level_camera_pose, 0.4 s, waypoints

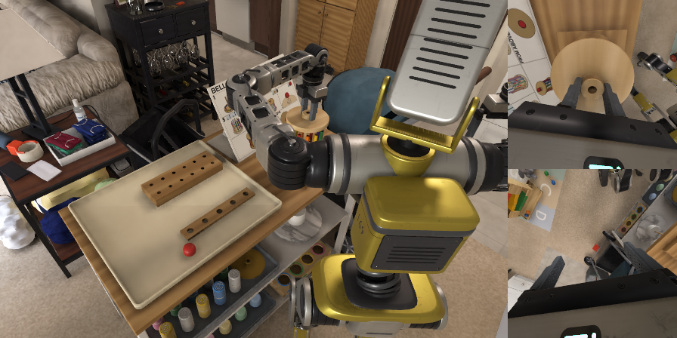R 664 564 761, 0 100 0, -100 0 3, 110. L 190 641 997, 0 100 0, 46 0 -89, 39. Base. Camera 858, 0 67 74, 100 0 0
R666641440500600500400500503110 L547660499500600500546500411039 B500500500

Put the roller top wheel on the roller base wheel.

L547662499500600500546500411000
